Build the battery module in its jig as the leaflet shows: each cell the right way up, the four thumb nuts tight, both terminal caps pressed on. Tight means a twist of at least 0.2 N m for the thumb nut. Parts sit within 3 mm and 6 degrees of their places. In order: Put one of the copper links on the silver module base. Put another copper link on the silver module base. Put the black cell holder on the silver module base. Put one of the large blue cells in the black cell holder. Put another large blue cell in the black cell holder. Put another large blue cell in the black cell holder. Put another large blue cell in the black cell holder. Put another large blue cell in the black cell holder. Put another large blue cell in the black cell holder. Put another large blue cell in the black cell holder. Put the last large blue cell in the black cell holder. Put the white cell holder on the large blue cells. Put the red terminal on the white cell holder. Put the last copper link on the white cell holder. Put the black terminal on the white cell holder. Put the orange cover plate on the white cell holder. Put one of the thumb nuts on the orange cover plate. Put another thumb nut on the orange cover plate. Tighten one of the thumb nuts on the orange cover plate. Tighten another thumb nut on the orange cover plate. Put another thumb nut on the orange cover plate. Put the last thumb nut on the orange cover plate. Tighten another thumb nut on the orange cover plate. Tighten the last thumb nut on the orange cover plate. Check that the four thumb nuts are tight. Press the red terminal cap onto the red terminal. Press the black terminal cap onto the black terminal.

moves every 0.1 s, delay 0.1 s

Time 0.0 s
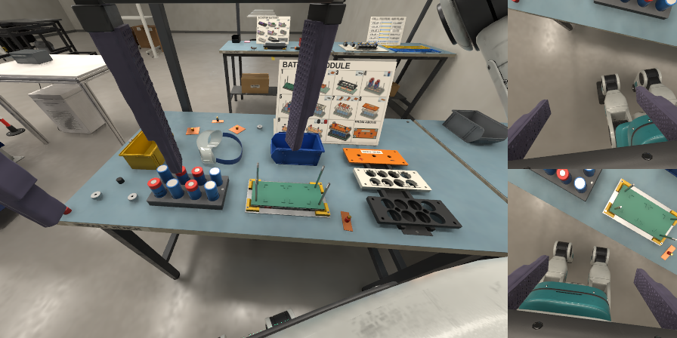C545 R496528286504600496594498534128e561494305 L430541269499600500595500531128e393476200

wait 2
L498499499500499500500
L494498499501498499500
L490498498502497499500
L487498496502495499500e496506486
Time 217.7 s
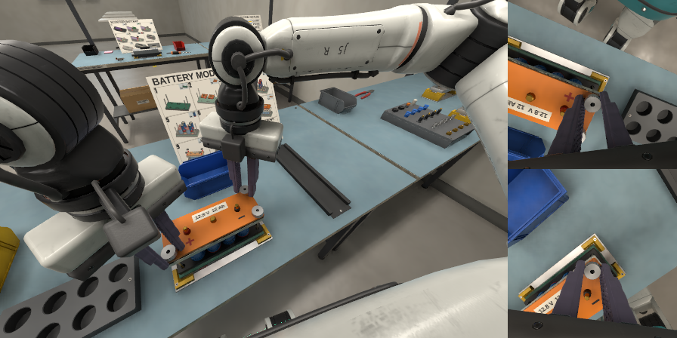C545 R496574307501600495593498463023e570507311 L466579269501600500442500419024e391516258

R500500500500558501500 L502502502501555499500
R500500500500557500500 L502502502501556499500
R500500500500557501500 L502502503501556499500
R500500500500558501500e500486493 L503502503501556499500
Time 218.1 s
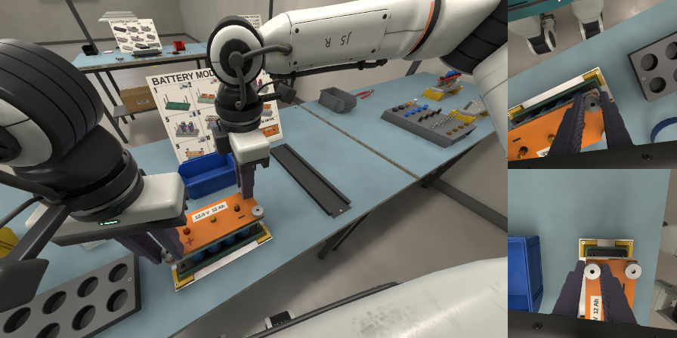C545 R496574306497600496541498409023e570502309 L463579268500600499402500478024e391522260

R500500500500558501500 L503502503500556499500e499501500
R499500500500558501500 L503502503500556498500e499497498
R499500500500558501500 L503502502501556498500
R499500500499557500500 L503502502501556498500e500504500
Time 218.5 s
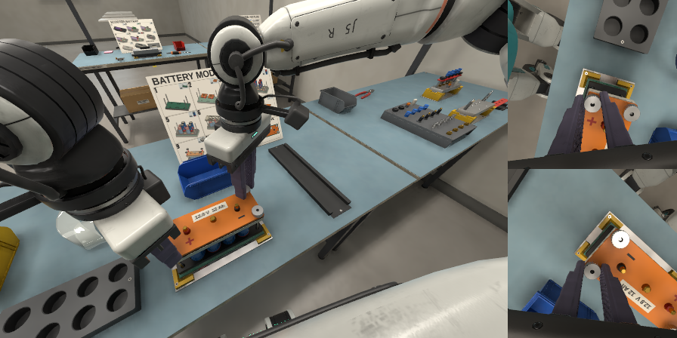C545 R495574305495600501446498416023e569496305 L460579270499600499425500567024e391523260

R499500500500557501500 L503502502500556499500e499498499
R499500500500558501500e495482488 L504502502500556499500
R499500500500558501500 L504502502500556499500e502503502
R499499500500558501500 L505502501500556498500e501499500
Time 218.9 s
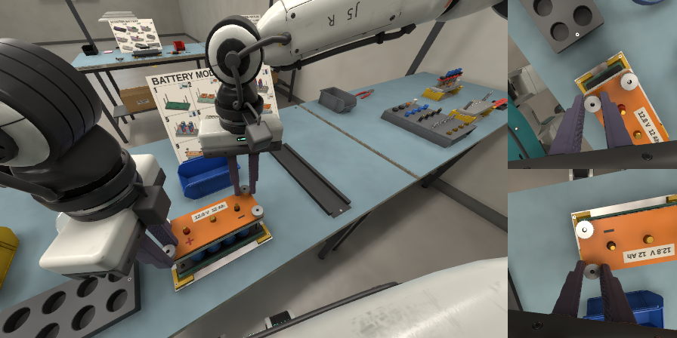C545 R494574306497600505401498489023e568489301 L459579273498600500500500600024e391523260

R499499500500557501500 L505502501500556498500e500502500
R500499500500557501500 L505502501499556499500e502505503
R500499500500558501500 L504502501499556499500e501501501
R500499500500554501514 L504502500500553499514e499502500
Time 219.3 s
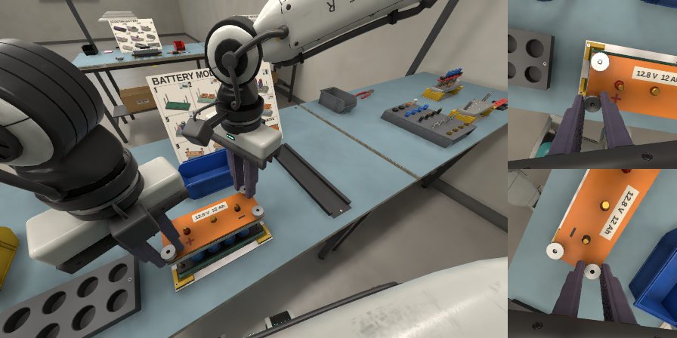C545 R494574306501600505428497569023e565481295 L461579276498600500575502567024e392524261

R500500500500536500510 L504502500500535499509e500503501
R500500500500517500500 L503502500500517499500
hold
hold
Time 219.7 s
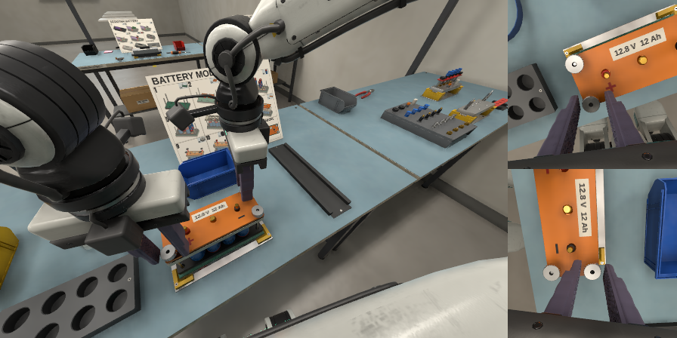C545 R494574307503600504466497594033e561476291 L464579277499600501596501528038e391524261

hold
hold
hold
hold
R500500500500477500500 L500500500499476500500
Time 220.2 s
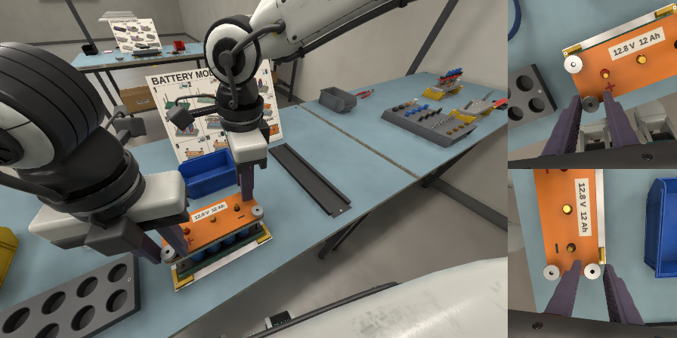C545 R494574307503600504466497594033e562476291 L464579277499600501596501528033e391524261

R500500500500453500500 L500500500499451500500
R501500500500445500500 L500500500500442500500
R501500500500444500500 L500499500501442500500e498486495
R500501499501444500500 L500499499500442500500
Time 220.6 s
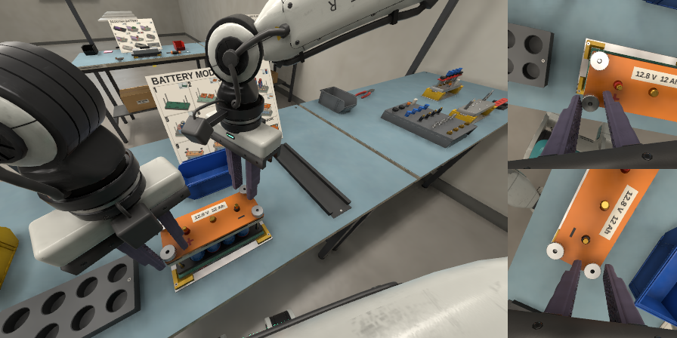C545 R494574306500600505415497553033e565482295 L461579275499600500555501583033e391521260

R500501500501445500500 L500500499500441500500
R500501500500445499500e504514510 L500500500500441499500e499487494
R500500500500444500500 L500500500500442499500
R500500500500444500500 L500499500500442500500
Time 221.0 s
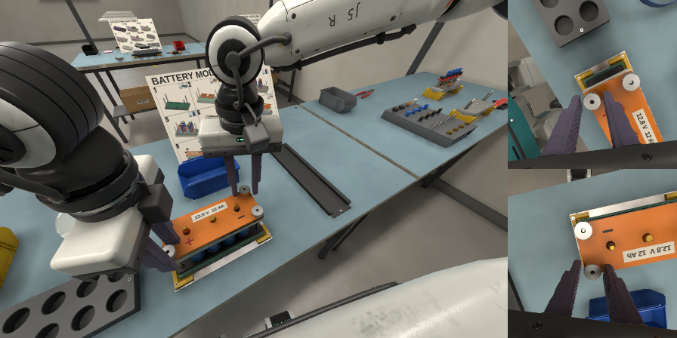C545 R494574305496600504404498470033e568489301 L460579272500600499470501595033e390515258

R501501500500445500500 L500499500500442500500
R500501500500445500500e503513508 L500499500500442500500e501485494
R500500500500444500500 L500499500500441500500
R500500500501444500500 L500499500500441500500
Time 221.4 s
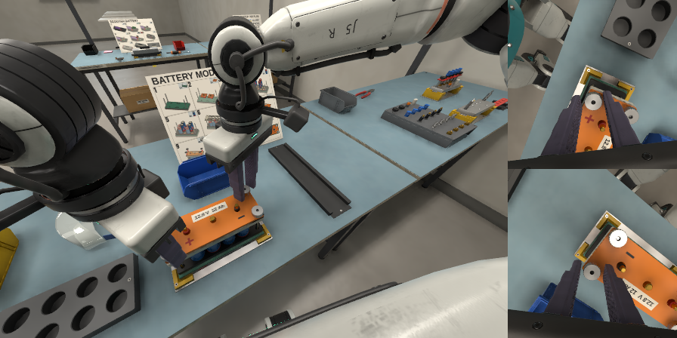C545 R495574305494600500459497409033e570496305 L462579269500600499407501536033e391510255

R500501500500445500500e501512506 L500500500500442500500
R500501500500445499500 L500500500500442500500
R499500500500444500500 L500499499500442500500e503483493
R500500500500444500500 L500499500500442500500
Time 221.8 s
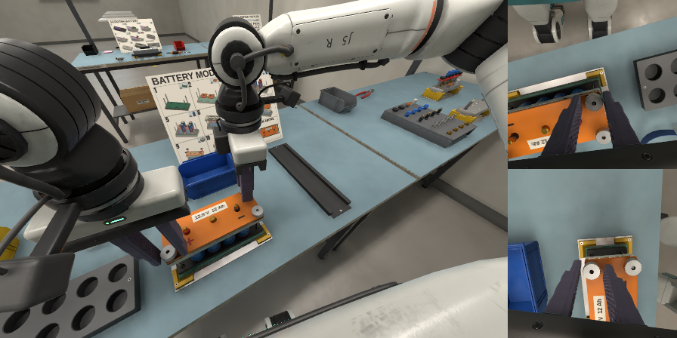C545 R496574306497600496542498409033e570501308 L465579269501600500413501450033e391504253

R500500500500448500479 L500500500500446500479
R500500500500468500500 L500500500500466500500
L499500500500488500500
hold
